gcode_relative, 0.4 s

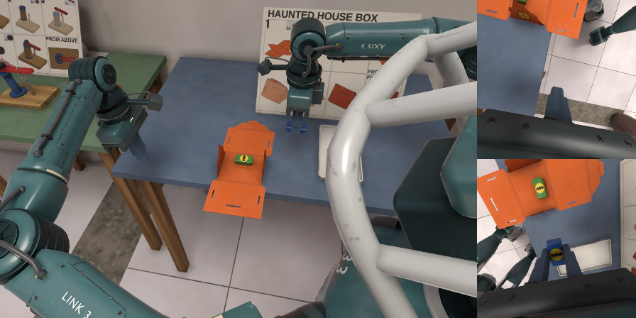R 482 -93 145, 0 -1 -100, 81 -58 0, 25. L 543 259 129, -9 -14 -99, -84 54 0, 0. Base. Camera 30 216 627, 63 -22 -74, -37 -93 -3

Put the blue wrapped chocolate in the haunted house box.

T1 G91 G1 X6.7 Y78.5 Z-29.4 A0.3 B0.2 C2.2 S17.1
T2 G91 G1 X0.0 Y0.0 Z0.0 A0.0 B0.0 C0.0 S0.3
